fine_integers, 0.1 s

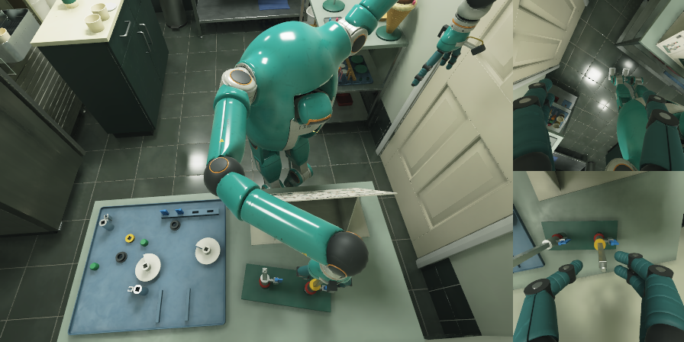R 568 -342 244, 0 0 -100, 64 77 0, 46, tips 0 -32 146, 12 31 147, -12 31 146. L 300 321 360, 0 0 -100, 0 -100 0, 126, tips 0 75 145, 12 -74 147, -12 -74 147. Base. Camera 584 -516 939, -44 26 -86, 55 83 -3
56813,-34207,24399,10605,29558,-7,4578,0,-3192,14595,1152,3084,14678,-1151,3107,14649,30010,32078,36008,31404,-42,46,12610,0,7510,14546,1151,-7406,14654,-1151,-7406,14654,0,0,0

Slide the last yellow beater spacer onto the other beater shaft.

55348,-34976,27790,10668,29540,-20,4603,0,-3244,14589,1152,3072,14677,-1152,3117,14643,30001,32071,36011,31405,-41,49,12610,0,7513,14545,1152,-7408,14653,-1151,-7408,14653,-8,-10,1
